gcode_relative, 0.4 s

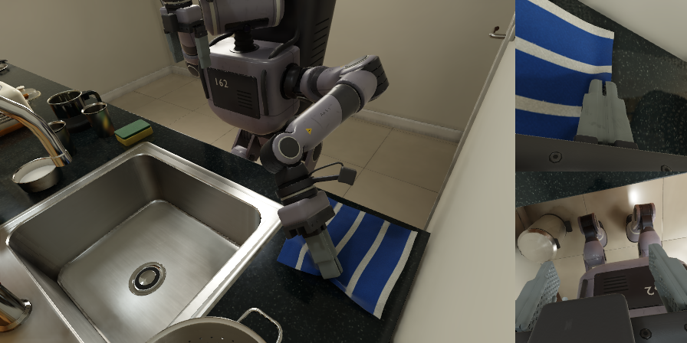R 336 57 1135, 0 0 -100, 0 -100 0, 94. L 569 581 941, 33 66 -67, 90 -1 44, 2. Camera 830 678 1378, -58 -51 -64, -60 79 -9

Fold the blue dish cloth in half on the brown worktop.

T1 G91 G1 X-0.1 Y0.2 Z0.0
T2 G91 G1 X-13.9 Y0.6 Z7.2 A0.2 B-21.4 C1.3 S0.0
